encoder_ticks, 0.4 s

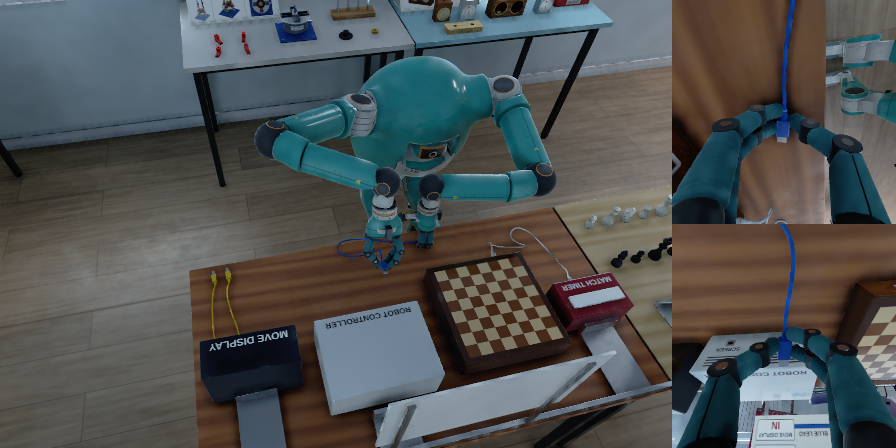R joints 126 90 -87 121 90 -77 -29, 516 -268 149, 32 -2 -95, 3 100 -1, 7, tips 0 -12 145, 12 11 146, -12 13 147. L joints 112 22 -75 101 84 -94 89, 379 -86 16, 2 6 -100, -97 22 0, 7, tips 0 13 145, 12 -9 146, -12 -14 146. Torso joints 365. Base. Camera 1158 -575 1178, -60 16 -78, 23 97 2
3485,3069,1058,3421,3069,1171,1723,7,0,-12,145,12,11,146,-12,13,147,3318,2302,1197,3198,3002,980,3066,7,0,13,145,12,-9,146,-12,-14,146,365,0,0,2048

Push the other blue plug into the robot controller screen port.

3489,3069,1062,3415,3075,1165,1717,0,0,5,137,12,-4,141,-12,-2,140,3323,2303,1202,3199,3009,974,3063,0,0,-4,136,12,5,139,-12,0,141,365,0,0,2048
